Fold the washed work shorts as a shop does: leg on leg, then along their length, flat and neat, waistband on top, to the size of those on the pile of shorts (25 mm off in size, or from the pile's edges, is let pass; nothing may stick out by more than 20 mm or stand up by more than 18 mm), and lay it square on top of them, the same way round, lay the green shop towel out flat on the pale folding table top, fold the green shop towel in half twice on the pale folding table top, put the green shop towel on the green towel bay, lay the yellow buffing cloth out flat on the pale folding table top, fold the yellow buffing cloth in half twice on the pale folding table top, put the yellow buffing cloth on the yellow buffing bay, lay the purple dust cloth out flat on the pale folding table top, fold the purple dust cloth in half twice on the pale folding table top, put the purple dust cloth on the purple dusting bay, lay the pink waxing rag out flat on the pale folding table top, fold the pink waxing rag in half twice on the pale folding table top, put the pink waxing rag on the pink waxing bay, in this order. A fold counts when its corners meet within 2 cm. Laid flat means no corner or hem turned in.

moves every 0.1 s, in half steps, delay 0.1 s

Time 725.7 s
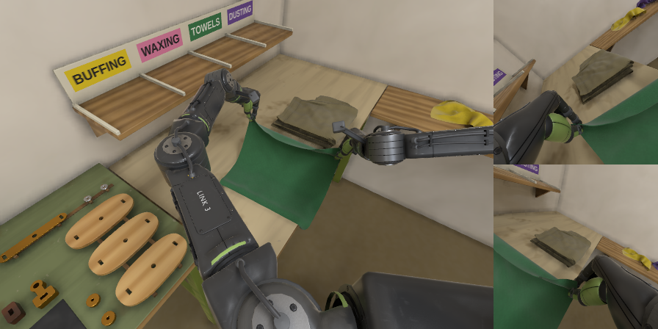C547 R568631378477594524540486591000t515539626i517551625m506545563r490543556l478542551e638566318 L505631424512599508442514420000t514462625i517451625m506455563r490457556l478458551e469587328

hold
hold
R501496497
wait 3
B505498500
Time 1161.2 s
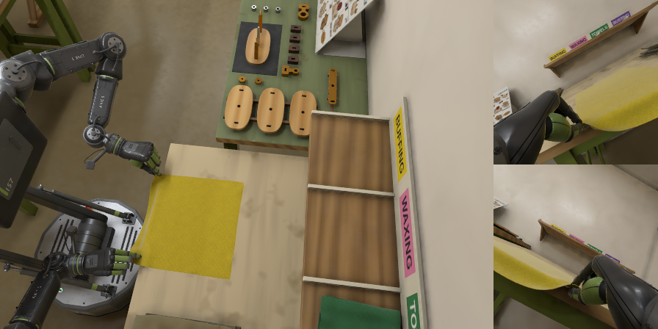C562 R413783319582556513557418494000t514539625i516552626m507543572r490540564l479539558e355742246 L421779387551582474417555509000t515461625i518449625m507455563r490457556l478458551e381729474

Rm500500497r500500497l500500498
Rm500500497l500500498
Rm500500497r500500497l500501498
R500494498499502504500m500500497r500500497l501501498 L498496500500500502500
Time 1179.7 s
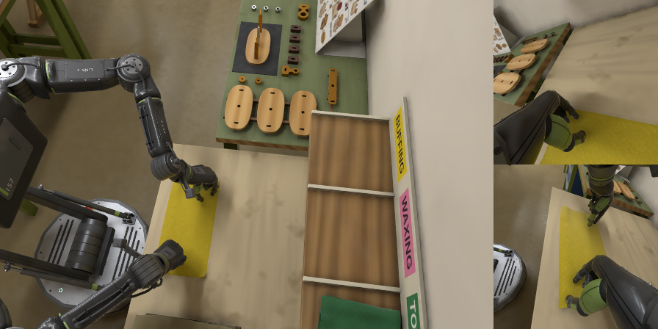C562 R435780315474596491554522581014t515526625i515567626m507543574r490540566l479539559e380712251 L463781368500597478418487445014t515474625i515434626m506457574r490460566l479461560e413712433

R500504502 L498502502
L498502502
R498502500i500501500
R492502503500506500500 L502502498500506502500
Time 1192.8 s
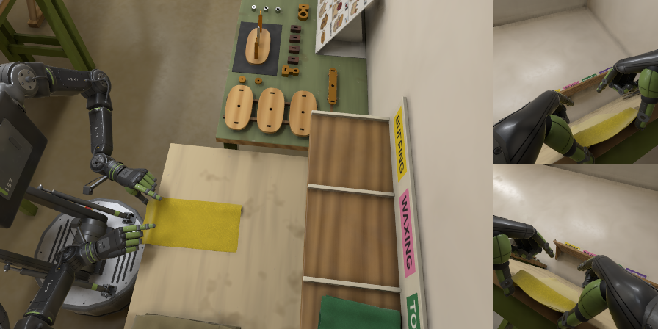C562 R420775336581548534550413505067t515491624i515603625m506543575r490540566l479539559e362741250 L422776361572548450453587516068t515510624i515397624m506456574r490460566l479461560e361759463

hold
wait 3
R498498502
L498500500
hold
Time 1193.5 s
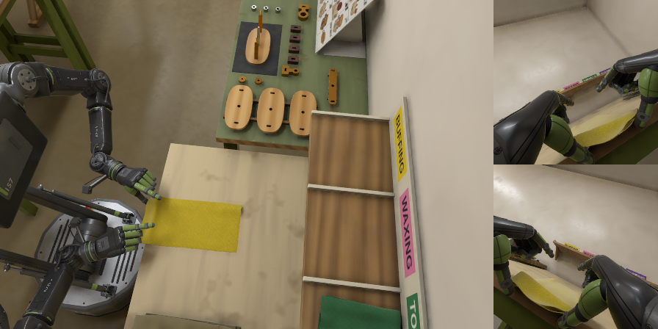C562 R419775336581548534550413505067t515491624i515603625m506543575r490540566l479539559e362740250 L422775361572548450453587515068t515510624i515397624m506456574r490460566l479461560e361759463

hold
hold
R498502500500500502500t500514501i500488501 L498500502500500502500t500486501i500515501
R498506500499500504500e506496501 L498502502499500504500
R496510499501500506500t500512500i500489500 L497506504499500506500t500488500i500512500
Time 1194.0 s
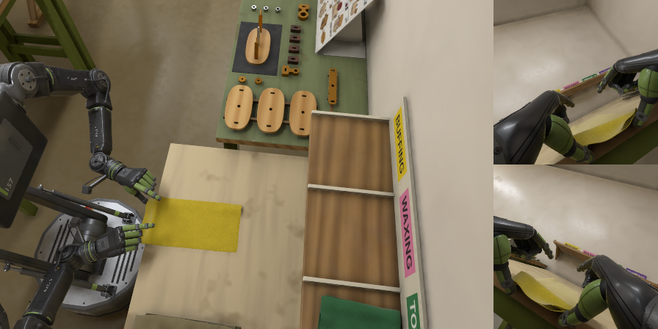C562 R419775336580549534551414505056t515498625i515595626m506543575r490540566l479539559e362741250 L422776361571549450452586515056t515502625i515406626m506456574r490460566l479461560e361759463

R496510499503500508500t500509499i500491499 L497510506501500510500t500491500i500510500
R497512495503500510500t500511500i500490500 L497512506501498510500t500489500i500511500
R497510493501500508500t500513500i500489500 L497510506501498510500t500488500i500512500
R499510496501500508500t500502500i500498500 L497508504501500508500t500490500i500505500
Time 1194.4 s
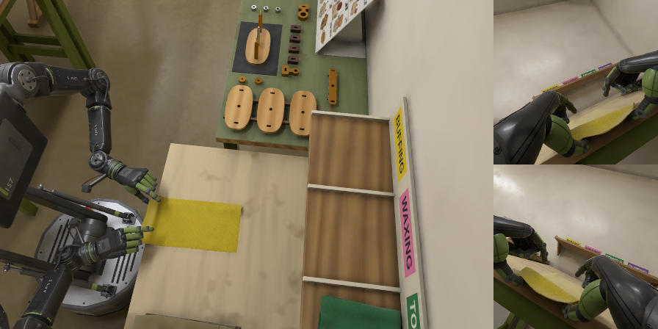C562 R418778335577554534556418504032t515514625i515580626m506543575r490540566l479539559e362740249 L421779362568554450445582515032t515486625i515422626m506456574r490460566l479461560e360759464

R498506500t501505499i501494499m500500498r500500498l500500499 L499504504t500502500
Rt500502500i500495500m499500500r500501500l500499500 L500500502500500502500t500497499i500507499m500500499r500500499l500500499
Lt500497500i500502500m499500500r501500500l501500500
Ri500499500m500500501r500500501l500500501 Lt500496499i500504499m500500499r501500500l501500500
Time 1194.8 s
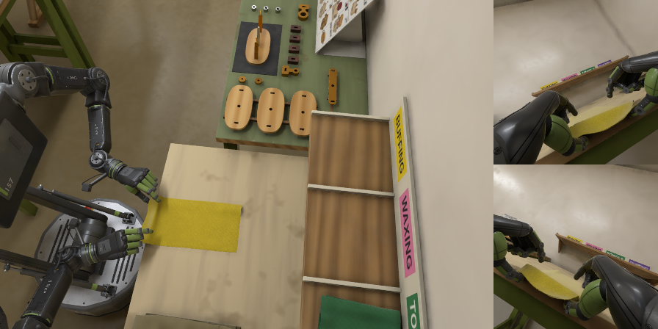C562 R418779335575556535558419503026t515518624i515575625m506543574r490540566l479539559e362740249 L421779363566556450443581515026t515483624i515427625m506457574r490460565l479461559e360758464

Rt500506499i500494499m500500498r500500499l500501499 Lt500498500i500498500m500500501r500500501
Rt500502500i500497500m501500500r500499500l500501500
Rt500506499i500493499m500500498r500500498l500500499 Ll499500500
Rt500498500i500502500m500500501r500500501l500500501
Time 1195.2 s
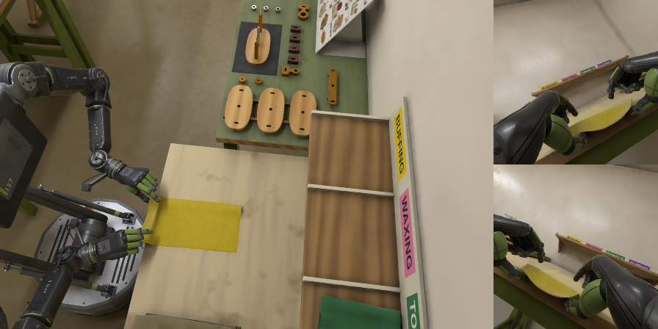C562 R418779335576556535558419503021t515521624i515571625m506543573r490540566l479540559e362740249 L421779363566556450443581515024t515480624i515426625m506457574r490460566l479461560e360758464

R500500500t500503500i500497500 Lt500495500i500504500
R498502500t500503501r500500501l500500501 L496500499
R496504501 L494504499t500495500i500504500
R492506501t500504500i500496500 L494504501t500496500i500504500
R492504501t500505500 L493504503t500496500i500504500
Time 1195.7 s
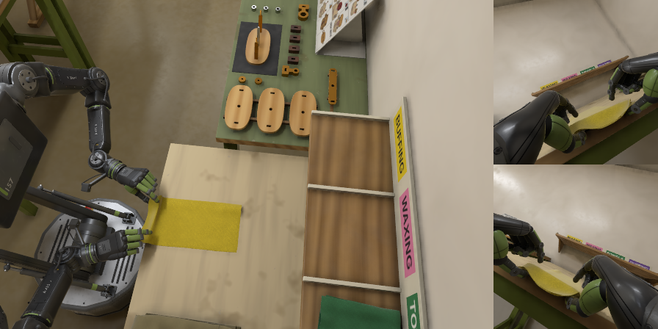C562 R418780335576556535558419503016t515525625i515568625m506543574r490540566l479539560e362740249 L421780363566556450443581515017t515476624i515430625m506457575r490460566l478461560e360759464

R492502499t500505500i500496500 L493502503t500496500i500504500
R492502499t500505500i500496500 L493502503t500496500i500504500
R492502501t500504500i500496500 L494502501t500496500i500504500
R492502501t500505500i500496500 L494504501t500496500i500504500
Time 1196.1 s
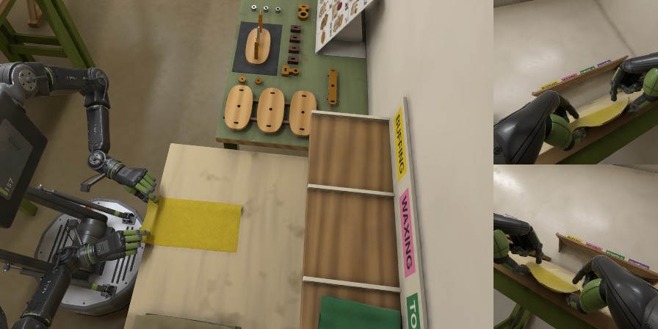C562 R416781335576556535558419503008t515530625i516564625m506543574r490540566l479539560e361741249 L419781363566556450443581515011t515471624i516434625m506457575r490460566l478461560e359759464

R494502501t499505500i500496500 L494504501t500496500i500504500
R494504501t499505500i500496500 L492504503t499496500i500505500
R494504501t500505500i501496500 L493504503t499496500i500505500
R492504501t500505500i500496500 L494504501t499496500i500505500
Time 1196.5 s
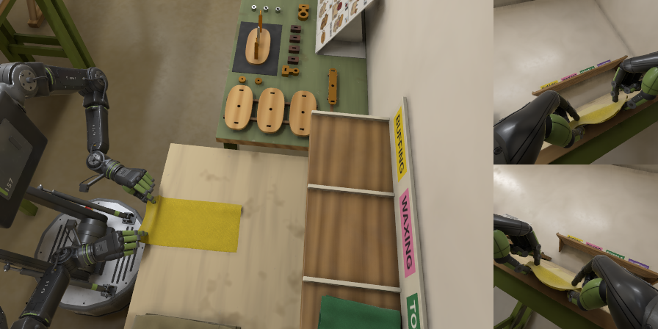C562 R415782335576556535558419503000t515536625i516559625m506543574r490540566l479539560e361742249 L418782363566556450443581515003t515466624i516439625m506457575r490460566l478461560e358759465

R492502501t500505500i500496500 L496504501t500496500i500505500e504498501
R494502499t500506500i500495500 L496502501t500496500i500505500
R496502499t500506500i501495500 L498500500t501495500i501505500
Rt500507499i501493499 Lt500495500i501506499
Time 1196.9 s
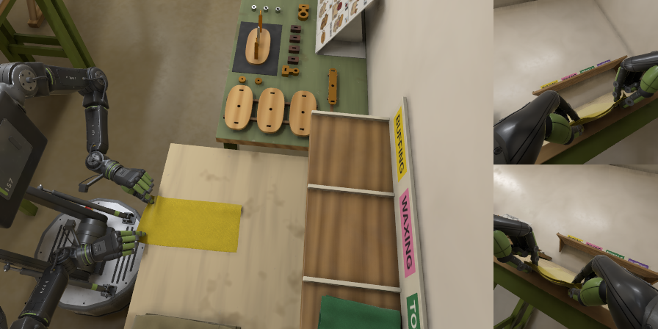C562 R414783335576555535558419503000t515540626i516557626m506543574r490540566l479539560e360742249 L417783364566556450443581515000t515461625i516446626m506457575r490460566l478461560e358759465

Ri501491498 Lt500494499i501507498
Rt501510497i502490497r500500499 Lt500493499
Rt501515495i502486495m500500497r500500497l500500498 Lt501495498i501506498
Ri502485495l501500497 Lt501490497i502511497m500500497r500500498l501499498
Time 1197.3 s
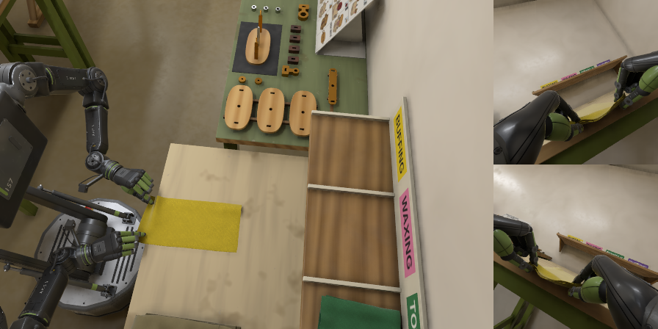C562 R414783335576556535558419503000t515541626i516556627m506543573r490540565l479539559e360742249 L417783363566556450443581515000t515460625i516446626m506457575r490460566l478461560e358759465

Rm500500497r500500497 Lt501489496i502513496r500500497
Rm500500497r500500497l501501497 Lm500500497r500500497l501499497
Rm500500497r500500497 Lm500500497r500500497
Rm500500497r500500497l500500498 Lm500500497r500500497l500500498
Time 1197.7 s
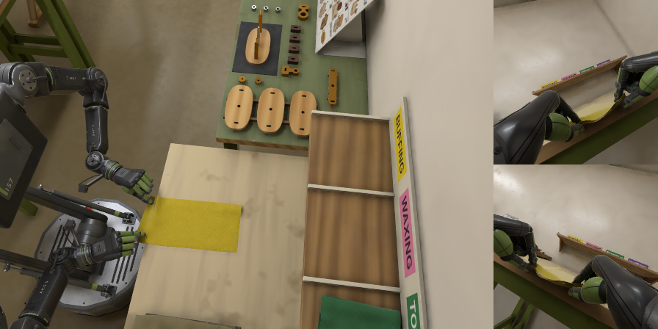C562 R414783335576556535558419503000t515540626i516556627m506543569r490540562l479540556e360742249 L417783363566556450443581515000t515461625i516448626m506457571r490460563l479460557e358759465

R500498500500500502500m500500497r500500497l500500498 L500498500500500502500m500500497r500500497l500500498
R502492498503500507500m500500497l500500498 L502490500499498506500m500500497r500500497l500500498
R506484499504502513500m500500497r500501498l500501498 L506482501498498512500m500500497r500500497l500499498
R508478499506502517500r500501498l500501498e510478489 L508476501497498518500m500500497l500499498
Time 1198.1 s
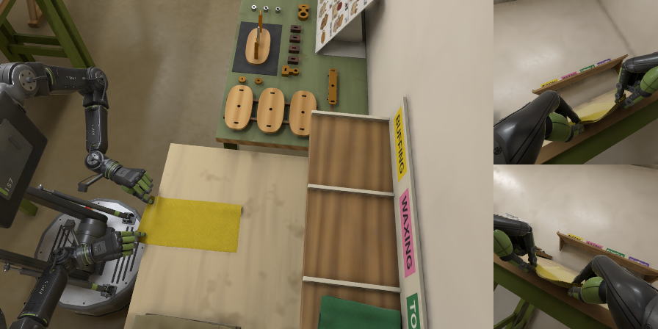C562 R414782335574558535561421502000t515540626i516556627m506543566r490540559l479540553e360742249 L417782363565558450440579514000t515461625i516448626m506456567r490460560l479460554e358759465

R510474497507504521500m500501498 L508472501497496522500m500500497r500499498l500499498
R512470498508504525500r499501499 L508468499498494526500r500499498l500499498
R514466498508504527500m500501499l500501499 L508466499498494528500m500499498
R515466496508504529500m500501499r499501499 L510466497498496530500r500499499
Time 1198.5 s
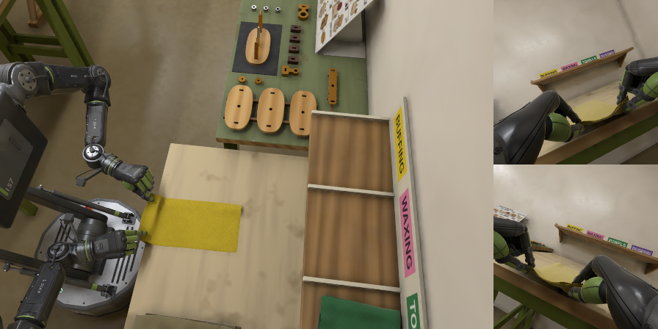C562 R416777334564567537574432496000t514540626i516555627m506544563r490541557l478541552e361737246 L419776363555567451427568511000t515461625i516448626m506456564r490459557l478458552e361757465

R515466496508504529500r500502499 L512466498498496530500
R515466496506504531500e516454488 L514466498500498530500r499499499e547476495
R512466498504502531500 L512466500504500531500r499499499
R512466500504500531500 L512466502504500531500
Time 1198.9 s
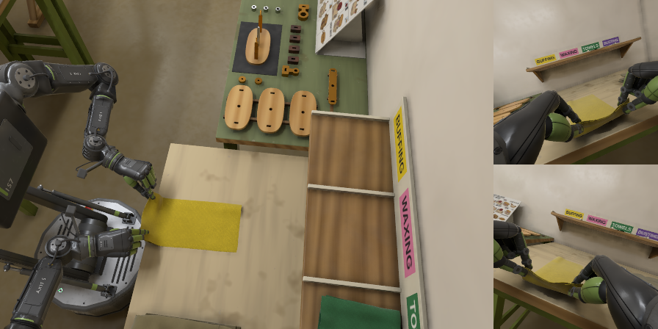C562 R419771333548578539587451491000t514540626i516555627m506545563r490543556l478542551e364729243 L421770363540578452414550509000t515461625i516448626m506455563r490458556l478458551e369754464

R514466502504498531500 L512466502504500531500
R512466500502500531500 L512466502504500531500r500499500
R512466498502500531500e519440497 L512466500503500533500
R512468498504500531500 L512468500503500533500
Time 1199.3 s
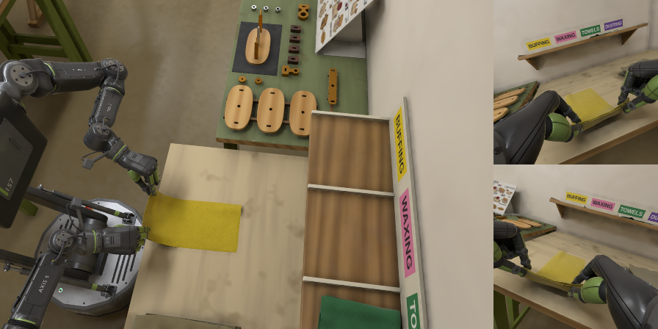C562 R421764333530586541595472490000t514540626i516555627m506545562r490543556l478542551e367718242 L424763363521586454405529510000t515461625i516448626m506455563r490457556l478458551e379747463

R512468498503500533500 L512468498504500531500
R510468497501500533500 L512468498504500531500e544464486
R510466497502500531500 L512466500504500531500
R510470499504500531500 L512466502504500531500
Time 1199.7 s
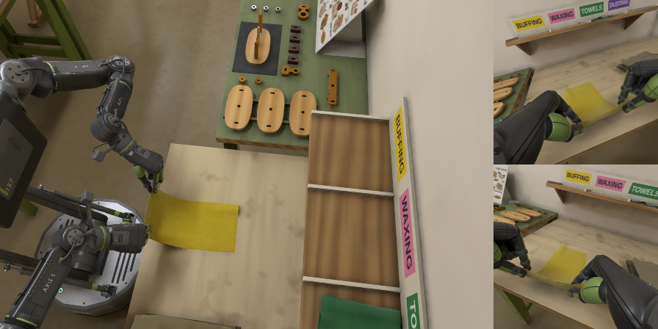C562 R424758333509590543599495490000t514540626i516555627m506545562r490543556l478542551e370706242 L426757363501590456401505510000t515461625i516448626m506455563r490457556l478458551e389740459

R510472499504500531500 L512468500502502531500
R512470500504500531500 L512468500502500531500
R512470500503500533500e516460514 L510466499504500531500
R510470499501500533500 L510466499504500531500
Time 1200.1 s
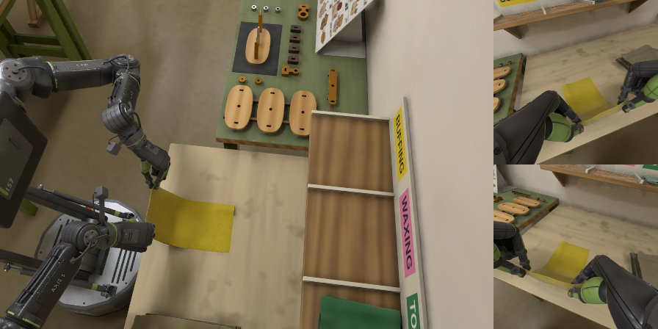C562 R426752333488588546598518490000t514540626i516555627m506545562r490543556l478542551e373698244 L428750363480588458402482510000t515461625i516448626m506455563r490457556l478458551e396734456

R510468499502500531500 L512468498504500531500
R510472499502500529500 L510472497502500529500
R508474501503500525500 L508474499503500525500
R504480501503500519500 L508480501503500519500
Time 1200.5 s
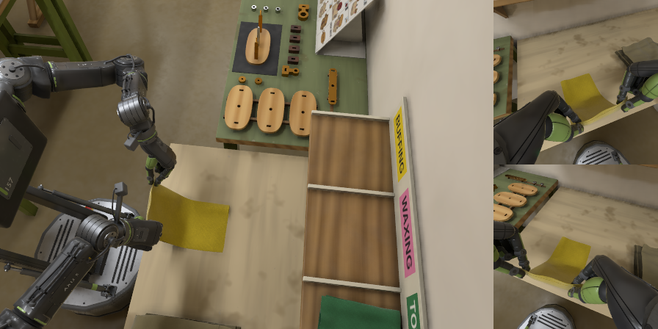C562 R428745333469582547591540490000t514540626i516555626m506545562r490543556l478542551e377692247 L430744362460583460409461509000t515461625i516447626m506455563r490457556l478458551e402728450

R502484500502500514500 L506484499502500512500
hold
L498496500500500502500
hold
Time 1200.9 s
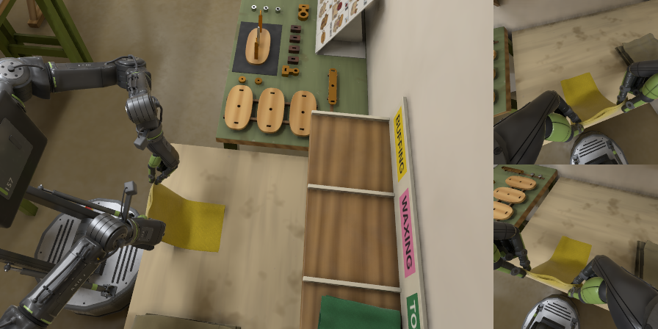C562 R428743333462579548588547491000t514540626i516555626m506545562r490543556l478542551e379691249 L431741362454580461412453509000t515461625i516447626m506455563r490457556l478458551e404726447

hold
hold
hold
hold
hold
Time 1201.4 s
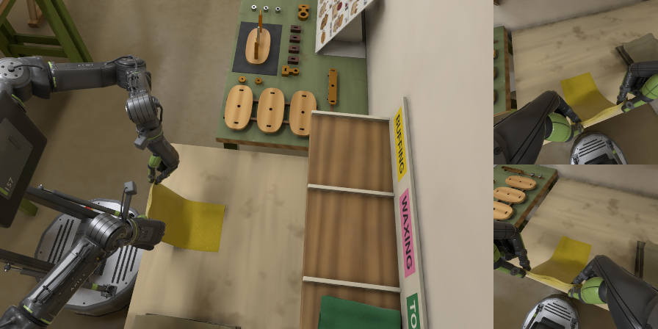C562 R428743333462579548588547491000t514540626i516555626m506545562r490543556l478542551e379691249 L431741362454579461412453509000t515461625i516447626m506455563r490457556l478458551e404726447

hold
hold
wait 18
R502504500 L502506500
R506512499 L506514499
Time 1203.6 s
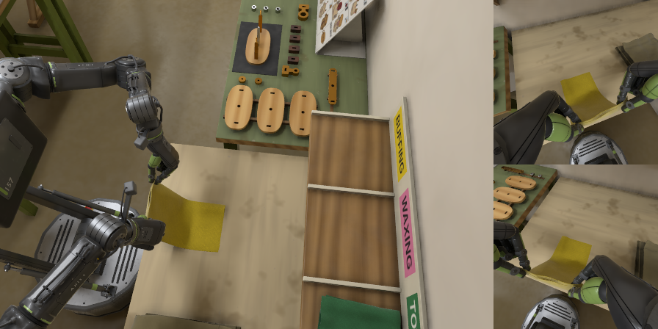C562 R428743333462579548588547491000t514540626i516555626m506545562r490543556l478542551e379691249 L431741362454579461412453509000t515461625i516447626m506455563r490457556l478458551e404726447

R510520497 L512520498
R516524498500500502500 L517524496500500502500
R521528497 L519530495
R525530495 L523534495
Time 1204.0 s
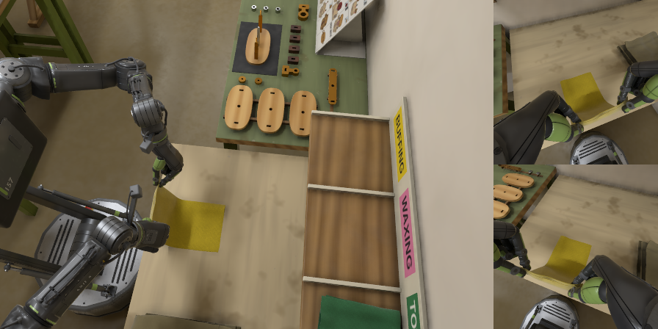C562 R432748332461579548587548491000t514540626i516555626m506545562r490543556l478542551e381694251 L434746361453579461413452509000t515461625i516447626m506455563r490457556l478458551e404728445

R525532495500500500500 L527534496500502500500
R525530495 L529530496
R527530498500500500500 L529528498500500500500
R526528500 L531528498
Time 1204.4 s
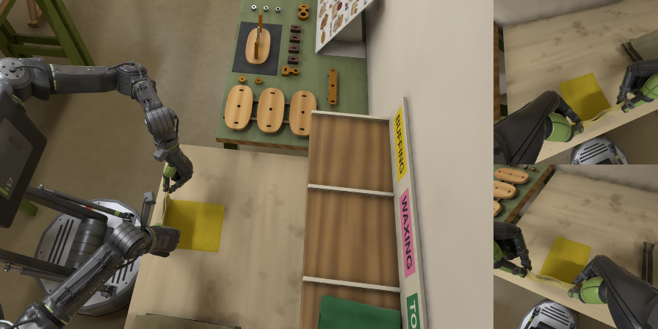C562 R437754331461578548587549491000t514540626i516555626m506545562r490543556l478542551e382697253 L440753360452579461413452510000t515461625i516447626m506455563r490457556l478458551e404730444

R526528500 L533530497
R529526498 L533530497
R529524498 L531528498
R527522496 L529526498
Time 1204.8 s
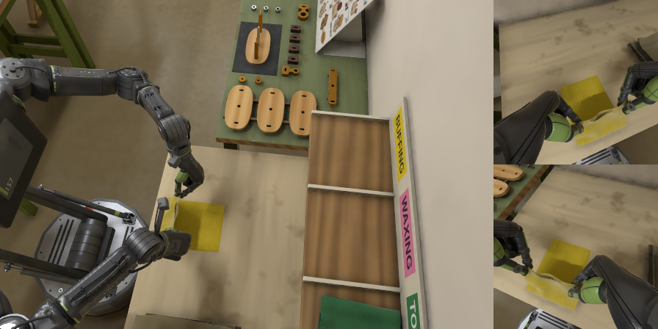C562 R443761331461578548587549491000t514540626i516555626m506545562r490543556l478542551e385701256 L447760360452579461413451510000t515461625i516447626m506455563r490457556l478458551e404732440

R525520495e514508518 L529524498
R527520496 L529522498
R527520496 L529520498
R527520498500500498500 L526520500
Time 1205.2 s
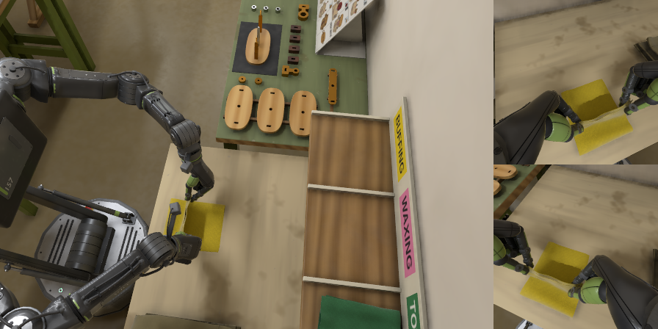C562 R450766330461578548587549491000t514540626i516555626m506545562r490543556l478542551e388704260 L454766359452579461413451510000t515461625i516447626m506455563r490457556l478458551e405732437

R526518500 L524518499498500498500
R525516497498500498500 L524518499499500496500
R523514497498500498500 L525518497
R520512499 L523514495
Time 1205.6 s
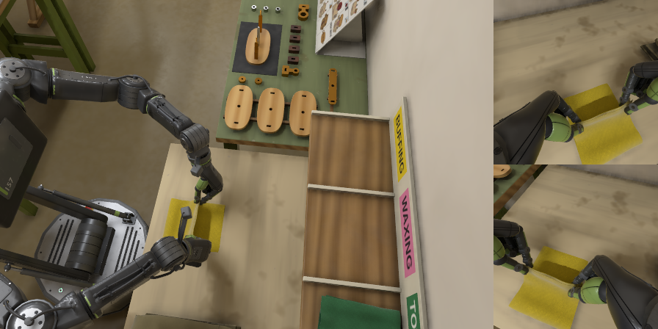C562 R456771329461579548587548491000t514540626i516555626m506545562r490543556l478542551e391708265 L461771359453579461413453510000t515461625i516447626m506455563r490457556l478458551e406733432

R518512501500500498500 L521512497500498498500
R518512501 L519510497
R518510499500502498500 L519510497500500498500
R516508498 L519508497500500498500
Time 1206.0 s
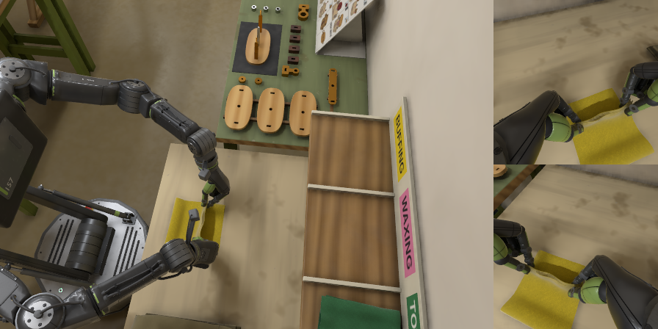C562 R461774329462579548588547492000t514540626i516555626m506545562r490543556l478542551e392709268 L465774358453579461412453510000t515461625i516447626m506455563r490457556l478458551e407732429

R514506498498500498500 L516506500
R512506498 L512504502500500498500
R510504499500500498500 L508504501
R506500501 L504502501500500498500
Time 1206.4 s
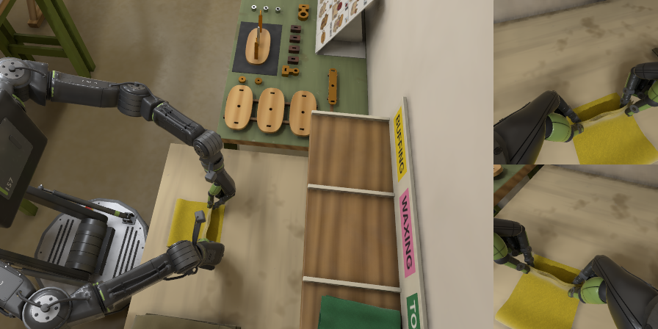C562 R465776328463580548588546491000t514540626i516555626m506545562r490543556l478542551e394711271 L470776357454580461412454510000t515461625i516447626m506455563r490457556l478458551e408731425

R502498502500500498500
L498498500
hold
hold
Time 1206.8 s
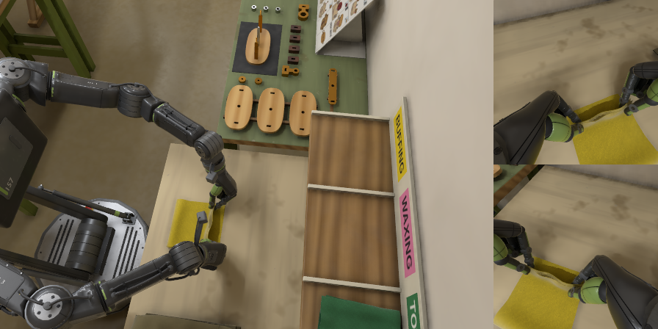C562 R466776328464580548589546491000t514540626i516555626m506545562r490543556l478542551e394712271 L470776357454580461412454510000t515461625i516447626m506455563r490457556l478458551e408731425

R500498498 L500498502
R502500498 L502500500
R504500501 L504500499498500498500
R504502501 L506500499
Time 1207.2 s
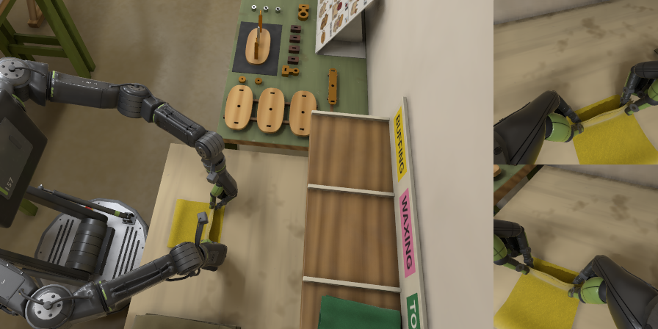C562 R466777328464580548589546491000t514540626i516555626m506545562r490543556l478542551e394712272 L471777357454580461412454510000t515461625i516447626m506455563r490457556l478458551e408731424

R506502499 L508502501500498498500
R506502499 L508500501
R506502501 L508500501500500498500
R504502501498500500500 L508500499
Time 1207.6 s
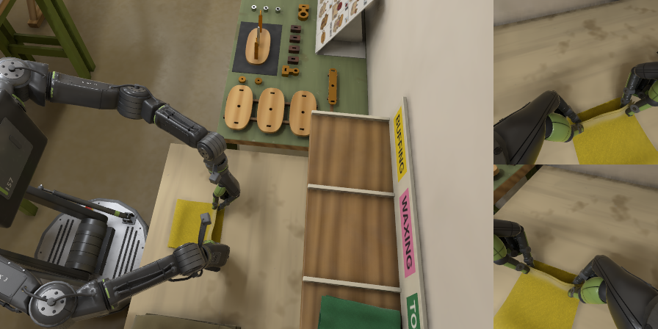C562 R468778328464580548588546491000t514540626i516555626m506545562r490543556l478542551e395713274 L473777357456580460411456509000t515461625i516447626m506455563r490457556l478458551e409731423

R504502501 L506498501
R502500500 L504496501
hold
hold
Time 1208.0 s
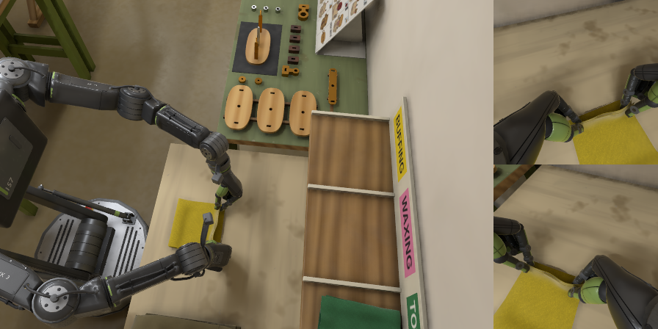C562 R469778328464580547589546491000t514540626i516555626m506545562r490543556l478542551e396713276 L475778357456581460411456509000t515461625i516447626m506455563r490457556l478458551e409730421

R498498500
L498498502
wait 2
Rt501509497i501492497m500499503r500499502l500499501 Lt501494497i501505498m500500502r500501502l500501501
R498496500t501496499i500504499m500498507r500499504l501498505 Lt500505499i499493500m500501507r500504504l501503503
R498494500t501487499i499514500m500499506r500497507l501497506 L498496502t500513499i498483500m500501507r500502508l501502507
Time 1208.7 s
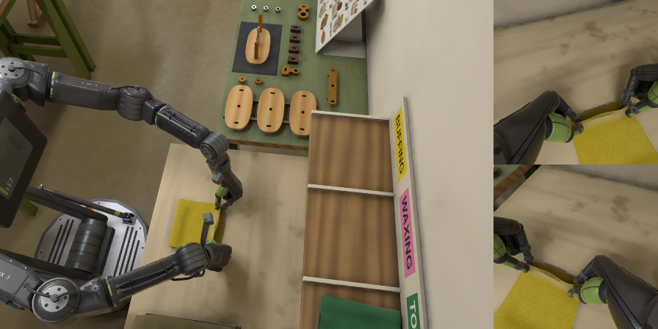C562 R469778328464580547589546491000t514540626i516555626m506544564r490542557l478541552e396713276 L475778357456581460411456509000t515461625i516447626m506456564r490458557l478459552e409730421

R500492498500502498500t501485498i499514499m500500504r500498507l501498506 L498494502500500498500t500514500i499485499r500501507
R500492498t500489499m500500502r500499505 Lm500500502l500500504
R501494496i500503499m500500502r500500502 L498498502t500504500i500498500m500500502r500500502l500500502
R503494496500500498500m500500502r500500502l500500501 L502498502498500498500m500500502
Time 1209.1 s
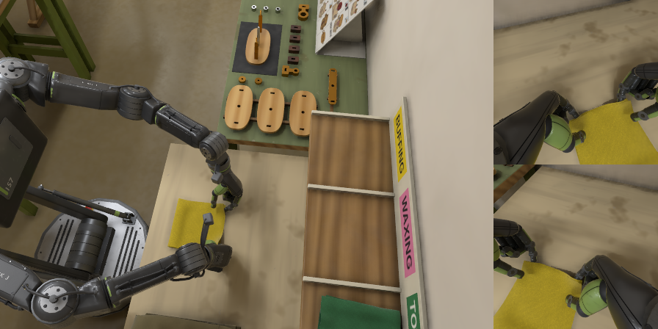C562 R470778327465580548589545490015t515526624i515568625m506544570r490540565l479539558e396713275 L475777357457581461410457509015t515474624i515432625m506456571r490460565l479461558e409730421

R507496497501500494500m500500502l500500501 L506498503499500494500m500500502r500500501
R513498496501500494500m500500502 L510498503499500494500m500500502
R517498492499500494500m500500502 L513496506499500494500m500500502
R519496493497500490500m500500502 L515494506499500490500
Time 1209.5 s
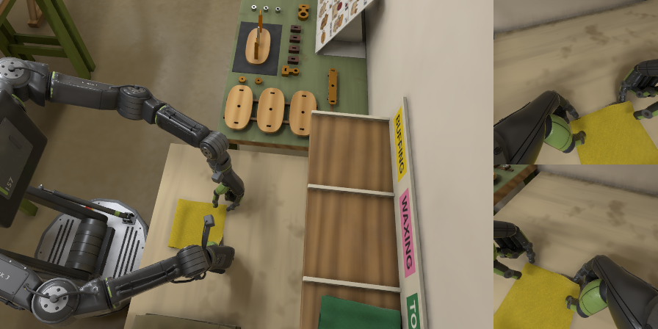C562 R473777326467581548590542490016t515525624i516568625m506543572r490540566l479539559e396713276 L477777358459582460409460510016t515475624i515432626m506457573r490460566l479461559e409730422

R520494491498500486500 L515494508500500486500
R520492489496500483500 L516492512500500486500
R520490485496500483500e500494498 L516486514500500484500
R516488486497500481500 L514484512500500484500
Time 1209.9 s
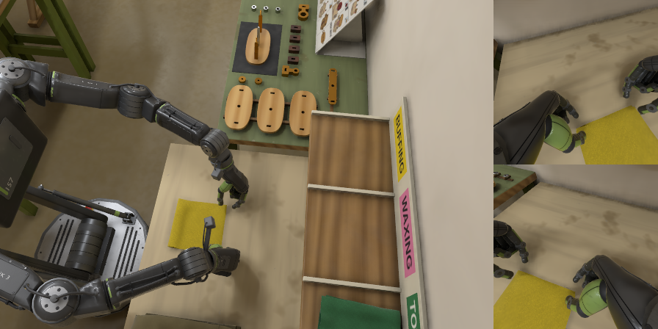C562 R478777324476585546594532490016t515525624i516568625m506543574r490540566l479539559e396713276 L481776360467586460406469510016t515475624i515432626m506457574r490460566l479461559e409730423

R508484489497500481500 L507486511500500484500
R497476492496500483500 L497478510500500484500
R489468494496500485500 L489470507500500484500e495500536
R482460497498498486500 L483464506500500486500
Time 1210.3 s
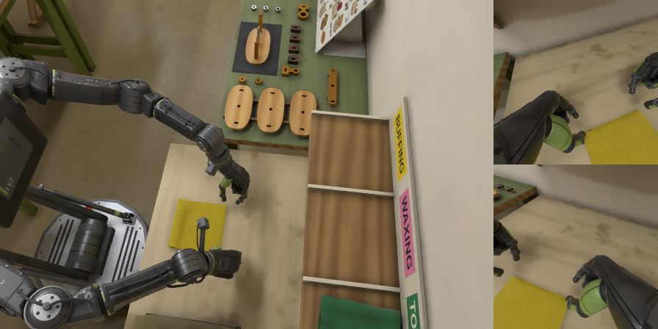C562 R480773321487589544597520489016t515525624i516568625m506543574r490540566l479539559e394711271 L483773362478589460402480510016t515475624i515432626m506457574r490460566l479461559e408731428

R480456499498498488500 L479460503500500488500
R482460499497500492500e489472478 L481464503499502490500
R484470502499500494500 L485472504499502492500
R490484501501500496500 L492484503
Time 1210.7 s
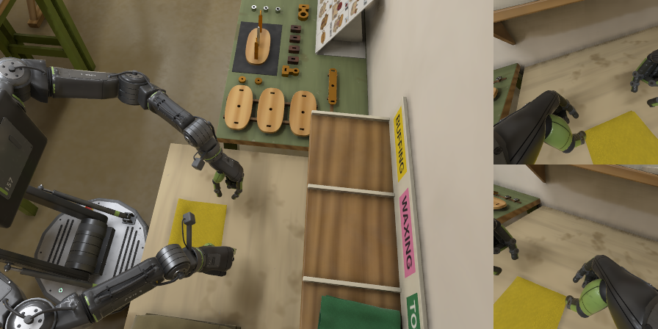C562 R476764321495591542599511489016t515525624i516568625m506543574r490540566l479539559e390704263 L480765363487591460401490511016t515475624i515432626m506457574r490460566l479461559e406730437

R494494501
hold
hold
R498498500
hold
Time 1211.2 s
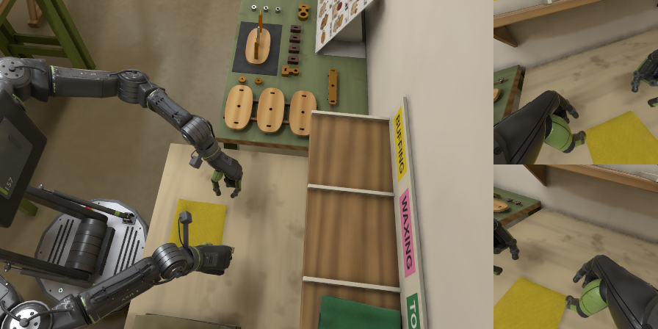C562 R476764321495591542599510489016t515525624i516568625m506543574r490540566l479539559e390704262 L479764363487591460401490511016t515475624i515432626m506457574r490460566l479461559e406730437

L498496500
hold
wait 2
R493500505500494500500 L482498501500496502500
R488504512500486502500 L464498501499492504500
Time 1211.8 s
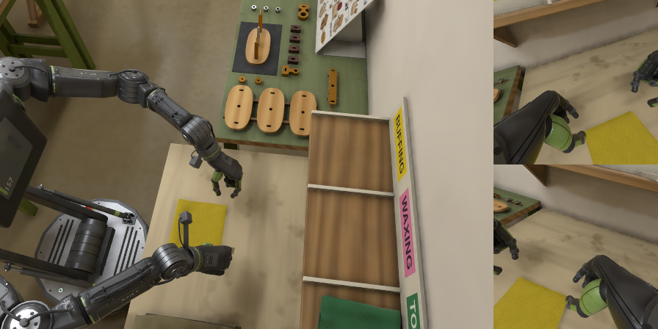C562 R475764321494591542599511491016t515525624i516568625m506543574r490540566l479539559e390704262 L478764363487591460401490510016t515475624i515432626m506457574r490460566l479461559e405731438

R483506518498480502500 L448500499499488504500
R482506524497476504500 L438502495499486506500
R482508524499472504500 L430506494499484508500
R483510522499468504500 L428508494499482508500
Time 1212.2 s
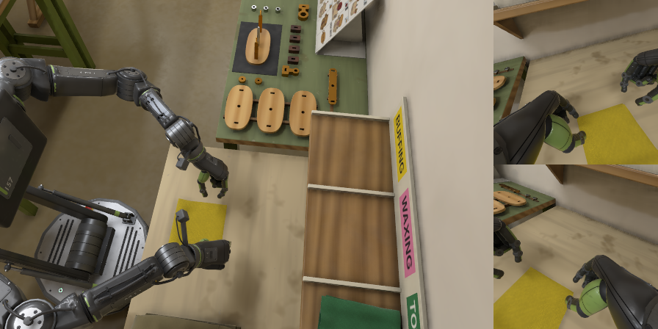C562 R472766325486591540599513506016t515525624i516568625m506543574r490540566l479539559e390706263 L468765362487590458401487501016t515475624i515432626m506457574r490460566l479461559e403733442

R483512520499466506500 L430508492499482508500
R483514522499466506500 L436508493499482508500
R485514520499466504500 L442508494499482508500
R487514518499466504500 L448508495499482508500
